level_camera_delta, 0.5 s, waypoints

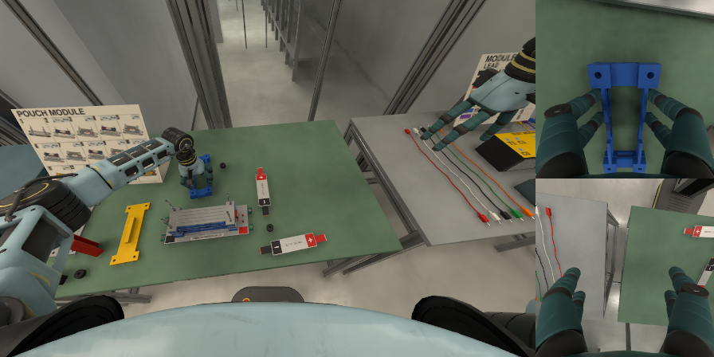R 440 280 322, 0 100 0, -97 0 -25, 112, tips 19 -66 131, 19 66 131, -19 66 131, -19 -66 131. L -272 594 405, -1 100 0, -97 -1 -23, 54, tips 19 34 131, 19 -36 131, -19 -35 131, -19 35 131. Base. Head 0 54. Camera 620, 0 81 58, 100 0 0

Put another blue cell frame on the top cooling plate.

R500500500t500500500i500500500m500500500r500500500 L500442479500524500485t500486498i500521495m500521496r500480496 B500500500
